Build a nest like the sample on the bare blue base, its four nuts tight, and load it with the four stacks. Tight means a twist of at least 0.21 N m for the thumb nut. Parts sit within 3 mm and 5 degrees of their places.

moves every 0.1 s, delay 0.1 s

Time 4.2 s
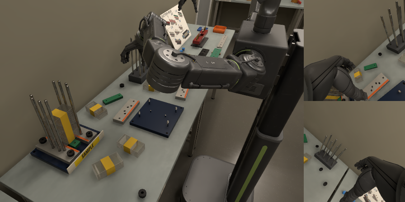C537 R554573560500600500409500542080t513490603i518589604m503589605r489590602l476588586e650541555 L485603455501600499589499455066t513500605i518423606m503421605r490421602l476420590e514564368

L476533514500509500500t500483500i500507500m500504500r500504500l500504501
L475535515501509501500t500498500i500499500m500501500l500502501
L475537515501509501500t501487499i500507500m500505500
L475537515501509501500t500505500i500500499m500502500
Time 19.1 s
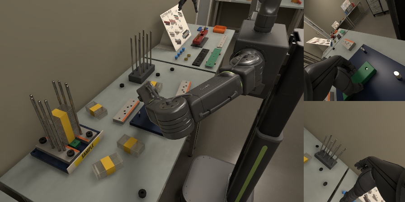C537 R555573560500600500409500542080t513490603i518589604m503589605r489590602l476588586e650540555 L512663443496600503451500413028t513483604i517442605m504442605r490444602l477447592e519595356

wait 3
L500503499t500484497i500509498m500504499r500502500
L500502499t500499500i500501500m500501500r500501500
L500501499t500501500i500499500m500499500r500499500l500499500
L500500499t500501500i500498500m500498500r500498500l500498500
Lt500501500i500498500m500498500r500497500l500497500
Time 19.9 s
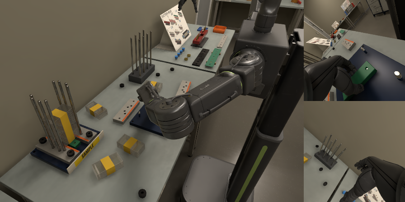C537 R554573560500600500409500542080t513490603i518589604m503589605r489590602l476588586e650540555 L512664443496600503451500413032t513485605i518441605m504441605r490443602l477446592e519595357

Lt500502500i500498500m500497500r500497500l500496500
Lt500507499i500492500m500492500r500491500l500488500
Lt500510500i500487500m500487500r500488500l500481500
L501499499t500513500i500484500m500483500r500486501l499480498
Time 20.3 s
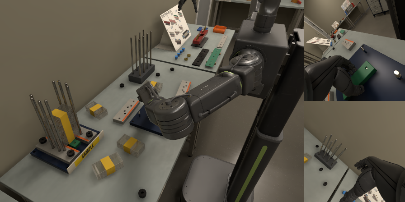C537 R554573560500600500409500542080t513490603i518589604m503589605r489590602l476588586e650540555 L512663443496600503451500413042t513489604i518435606m504435605r490436602l477437592e519595356

Lt500512500i500486500m500486500r500485500l500485496
Lm500491500r500489500
hold
L501499500
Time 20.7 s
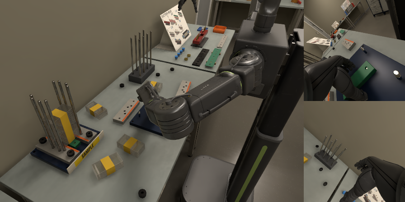C537 R554573560500600500409500542080t513490603i518589604m503589605r489590602l476588586e650540555 L512663443496600503451500413071t513502604i518419606m504419605r490419602l476419589e519594356

L501496500
L501492500
L501486500
L501481500
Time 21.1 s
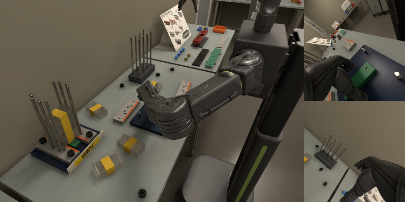C537 R554573560500600500409500542080t513490603i518589604m503589605r489590602l476588586e650540555 L512662443496600503451500413072t513503604i518418606m504419605r490418602l477419589e519594356

L500478500500499500500
L499477500500498500500
L496481501500494500500e500490498
L493488501500489499500
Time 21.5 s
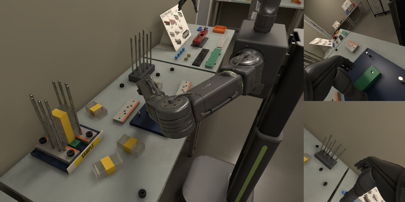C537 R554573560500600500409500542080t513490603i518589604m503589605r489590602l476588586e650540555 L512654443496600503452500412072t513503604i518418606m504419605r490418602l477419589e520592355

L489493502500485499500
L487497503500482499500
L485498503500481500500
L485499503500481500500
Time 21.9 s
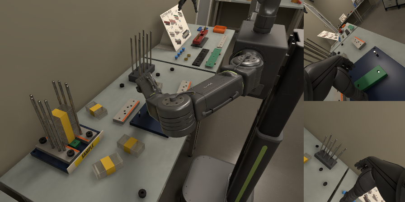C537 R554573560500600500409500542080t513490603i518589604m503589605r489590602l476588586e650541555 L508652444497600502468500405072t513503604i518418606m504419605r490418602l477419589e520590354

L485499503500481500500
L485499503500480500500
L485499504501480500500
L484500504501480500500
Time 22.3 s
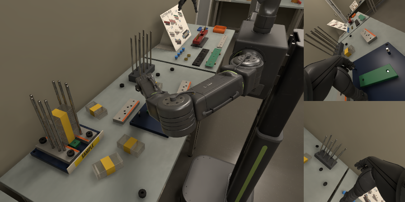C537 R554573560500600500409500542080t513490603i518589604m503589605r489590602l476588586e650541555 L502652445497600501491500400072t513503604i518418606m504419605r490418602l477419589e520589354

L484500504500481500500
L484499504500481500500
L485498504500480500500
L486498504500480500500
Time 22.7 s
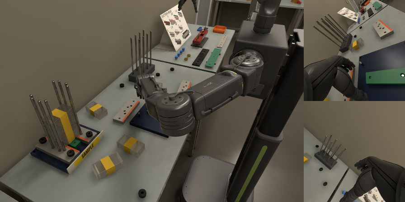C537 R554573560500600500409500542080t513490603i518589604m503589605r489590602l476588586e650541555 L496652447497600500515500401072t513503604i518418606m504419605r490418602l477419589e520589355

L486499503500480500500e496498505
L486499503501480500500
L485499503501480500500
L485499504500481500500
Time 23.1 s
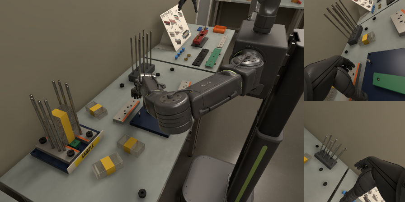C537 R554573560500600500409500542080t513490603i518589604m503589605r489590602l476588586e650541555 L491652448498600500538501407072t513503604i518418606m504419605r490418602l477419589e519589356

L485499504500481500500
L484499504500481500500
L484499504500480500500
L485499504500480500500
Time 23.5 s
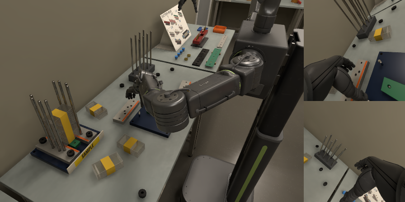C537 R554573560500600500409500542080t513490603i518589604m503589605r489590602l476588586e650541555 L486652450499600499558500419072t513503604i518418606m504419605r490418602l477419589e517590359

L485499504500480500500
L485498504500481500500
L485498504500481500500
L485499504500481500500
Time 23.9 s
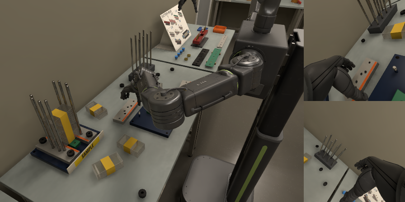C537 R554573560500600500409500542080t513490603i518589604m503589605r489590602l476588586e650541555 L480651451500600499576500435072t513503604i518418606m504419605r490418602l477419589e515592363

L486502503500482500500
L487505503500483500500e493502515
L489510502500486500500
L490514501500489501500
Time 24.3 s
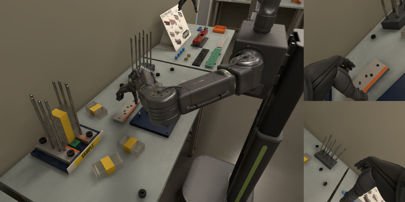C537 R554573560500600500409500542080t513490603i518589604m503589605r489590602l476588586e650541555 L475653453501600499588499452072t513503604i518418606m504419605r490418602l477419589e512593368

L493514500500492501500
L495511500500495501500
L498506500
L500503500
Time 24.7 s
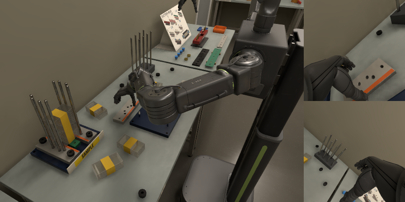C537 R554573560500600500409500542080t513490603i518589604m503589605r489590602l476588586e650541555 L472657453500600499592500461072t513503604i518418606m504419605r490418602l477419589e511595371

hold
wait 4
L501502499
L502506499
L502511500
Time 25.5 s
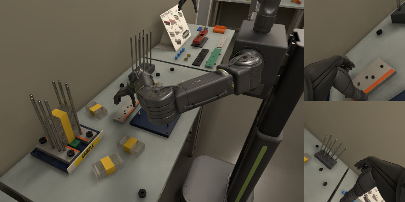C537 R554573560500600500409500542080t513490603i518589604m503589605r489590602l476588586e650541555 L472658453500600499592500461072t513503604i518418606m504419605r490418602l477419589e511596372

L502514500500500499500
L502516500
L502517499
L502516499
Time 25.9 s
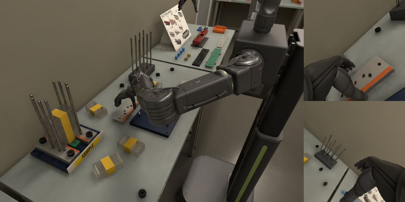C537 R554573560500600500409500542080t513490603i518589604m503589605r489590602l476588586e650541555 L473662453501600499592499461072t513503604i518418606m504419605r490418602l477419589e511598373

L502514499
L502511500
L501508500
hold
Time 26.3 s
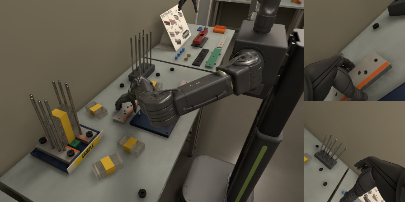C537 R554573560500600500409500542080t513490603i518589604m503589605r489590602l476588586e650541555 L473668453501600499592499461072t513503604i518418606m504419605r490418602l477419589e511601373

L500502499
hold
hold
hold
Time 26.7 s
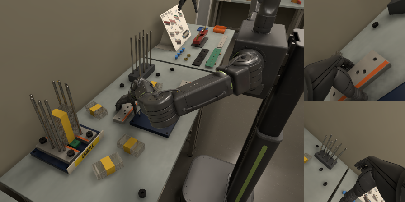C537 R554573560500600500409500542080t513490603i518589604m503589605r489590602l476588586e650541555 L473669453501600499592499461072t513503604i518418606m504419605r490418602l477419589e511601374

Lt500494500i500504500m500505500r500504500l500505502
hold
Lt499494500r500504500l500505502
Lt499494500i500503500m500505500r500504500l500505501
Lt500494500i500503500m500505500r500504500l500505500
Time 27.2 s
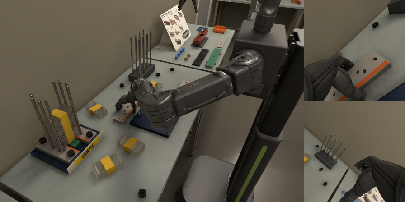C537 R554573560500600500409500542080t513490603i518589604m503589605r489590602l476588586e650541555 L473669453501600499592499461062t513497604i518422606m504423605r490423602l477425592e511601374

Lt500494500i500503500m500505500r500504500
Lt500500501i500503500m500500499r500505500l500498500
Li500503500m500499500
Lt500501500i500503500r500499500
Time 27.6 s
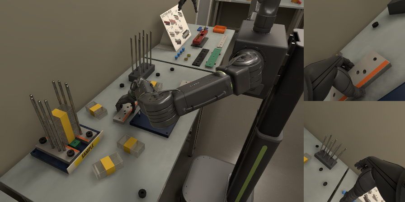C537 R554573560500600500409500542080t513490603i518589604m503589605r489590602l476588586e650541555 L473669453501600499592499461056t513494605i518426606m504426605r490427602l477426592e511601374

Lt500494500i500501500m500502500r500501500
Lt501479498i500508500m500506500r500502500
Lt502467494i500516499m500510499r500504500l500501500
Lt503465491i500519498m500511498r500505500
Lt503465491i499520498m500512498
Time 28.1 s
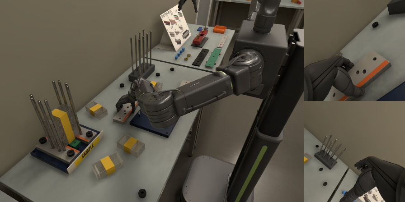C537 R554573560500600500409500542080t513490603i518589604m503589605r489590602l476588586e650541555 L473669453501600499592499461052t513492605i518427606m504427605r490427602l477426592e511601374

Lt503466489i499522496m500515497r500505499l500502500
hold
L500499500t502466489r500506499
Lt503463487i500522496m500515497r500505500l500502500
hold
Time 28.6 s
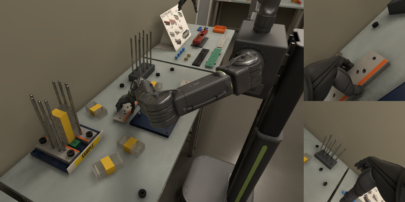C537 R554573560500600500409500542080t513490603i518589604m503589605r489590602l476588586e650541555 L473669453501600499592499461045t513488605i517430605m503430605r489430602l477428592e511601374

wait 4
Ll500502500
hold
L501499500
L501498500
L501496500
L501494500
L501492500
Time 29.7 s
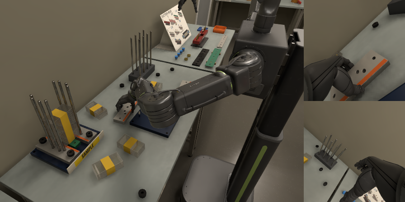C537 R554573560500600500409500542080t513490603i518589604m503589605r489590602l476588586e650541555 L473669453501600499592499461045t514488605i517430605m503430605r489430602l477429591e511601374

L501491499
L501491499t501463488r501505500l500502500
L501491499
L501493499
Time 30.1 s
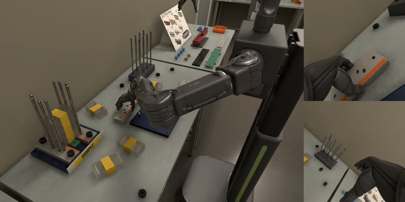C537 R554573560500600500409500542080t513490603i518589604m503589605r489590602l476588586e650541555 L473667454501600499592499461045t514488605i517430605m503430605r489430602l477430592e511600373

hold
hold
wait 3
Lt500463488l500502500
hold
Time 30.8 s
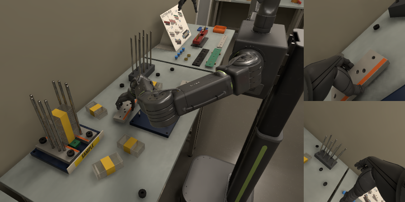C537 R554573560500600500409500542080t513490603i518589604m503589605r489590602l476588586e650541555 L473666453501600499592499461045t514488605i517430605m503430605r490431602l477431591e511600373

hold
hold
L502495500
L502491500500501501500e499494500
L502485500500502501500e499491498
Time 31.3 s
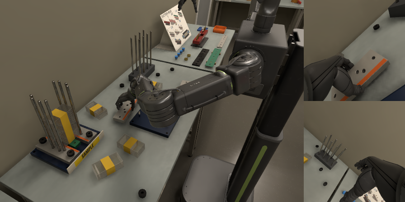C537 R554573560500600500409500542080t513490603i518589604m503589605r489590602l476588586e650541555 L473666453501600499592499461045t513488605i517430605m503430606r490430603l477433591e511600373

L501481499500503500500e499489497
L501478499500504500500e499489496
L500476499500504500500
L502476500500505500500
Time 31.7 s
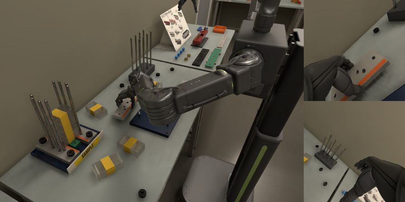C537 R554573560500600500409500542080t513490603i518589604m503589605r489590602l476588586e650541555 L473661453501600499591499458045t513488605i517430605m503430606r490430603l477433591e511597372

L503477500500505500500
L506481499500508500500
L509485499500510501500
L513491499500513500500
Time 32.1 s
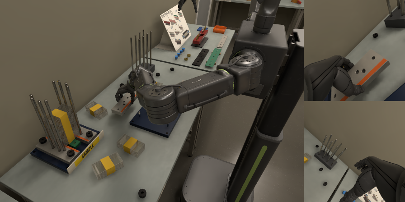C537 R554573560500600500409500542080t513490603i518589604m503589605r489590602l476588586e650541555 L474653454501600499588499452045t513488605i517430605m503430605r490430603l477433591e511594370

L516494500500515501500
L518496500500517500500
L518497500500517500500
L519497500500517500500
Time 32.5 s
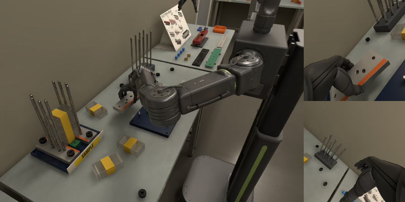C537 R554573560500600500409500542080t513490603i518589604m503589605r489590602l476588586e650541555 L478652454500600499578500438045t513488605i517430605m503430605r490430603l477433591e513592366

L518497499500517500500
L518497500500517501500
L518498500500517501500e503494493
L518498500500517500500
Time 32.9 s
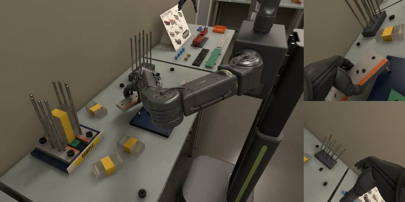C537 R554573560500600500409500542080t513490603i518589604m503589605r489590602l476588586e650541555 L484651454499600499564500423045t513488605i517430605m503430605r490430603l477433591e514592363

L518498500500517500500
L518497500500517500500
L518497500500517500500
L518497500500517500500
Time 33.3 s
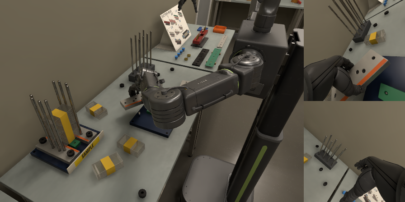C537 R554573560500600500409500542080t513490603i518589604m503589605r489590602l476588586e650540555 L490651454498600499547500412045t513488605i517430605m503430605r490430603l477433591e515590362

L518497500501517500500
L518496499500517500500
L518496499500517500500
L518496500500517500500
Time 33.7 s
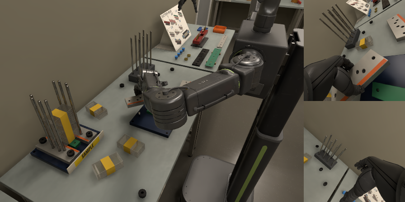C537 R554573560500600500409500542080t513490603i518589604m503589605r489590602l476588586e650540555 L496651454498600500528500404045t513488605i517430605m503430605r490430603l477433591e516589360

L518497500500517501500
L518497500500517501500
L518497500500517500500
L518497500500517500500e498497503
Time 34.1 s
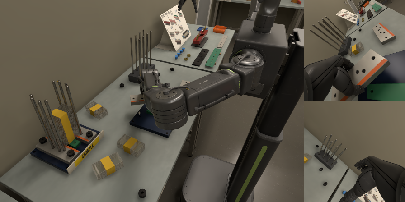C537 R554573560500600500409500542080t513490603i518589604m503589605r489590602l476588586e650540555 L502651454497600500508500400045t513488605i517430605m503430605r490430603l477433591e516589360

L518497500500517500500e497497505
L518497500500517500500
L518497500500517500500
L519497500500517500500m502515496r499505499l500502500
